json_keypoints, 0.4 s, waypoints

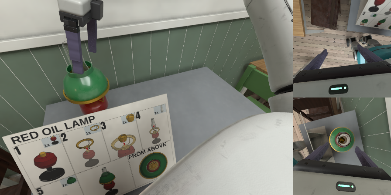R 551 -130 1143, 16 18 -97, 78 -63 1, 113. L 211 307 1133, 0 0 -100, 0 -100 0, 128. Base. Head -37 45. Camera 135 -49 1352, 57 -42 -71, -60 -80 0
{"right": {"points": [531.7, -151.8, 1258.9, 499.6, -88.3, 1141.8, 602.7, -171.6, 1143.3]}, "left": {"points": [210.7, 307.4, 1252.5, 210.7, 233.3, 1132.7, 210.6, 381.3, 1132.4]}, "base": [0.0, 0.0, 0.000], "head": [-0.644, 0.785]}

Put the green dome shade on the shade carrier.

{"right": {"points": [484.3, -210.3, 1302.0, 446.4, -142.6, 1184.8, 560.3, -234.8, 1186.2]}, "left": {"points": [210.5, 307.1, 1252.8, 210.6, 233.1, 1132.8, 210.5, 381.1, 1132.7]}, "base": [-0.1, 0.0, 0.000]}
